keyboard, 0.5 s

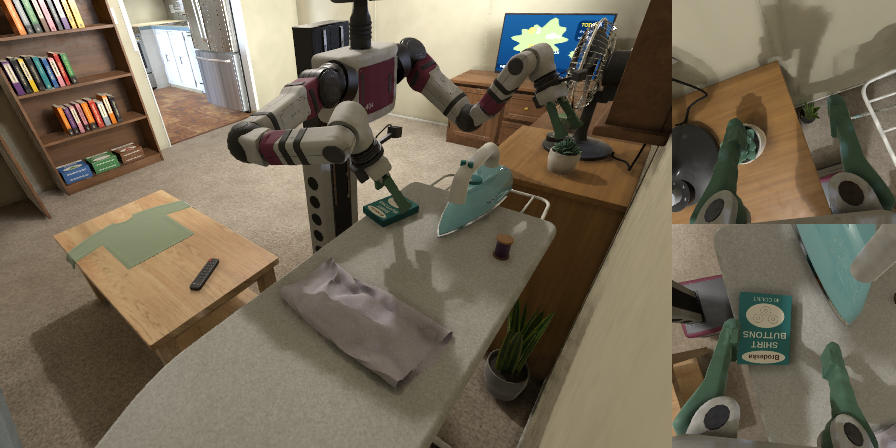R 103 415 713, 45 87 19, 37 1 -93, 100. L 609 376 949, 40 78 -48, -73 -5 -68, 100. Camera 1367, -3 57 82, 100 6 0

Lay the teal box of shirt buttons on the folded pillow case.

R> d9 f19 w27 q8 l1
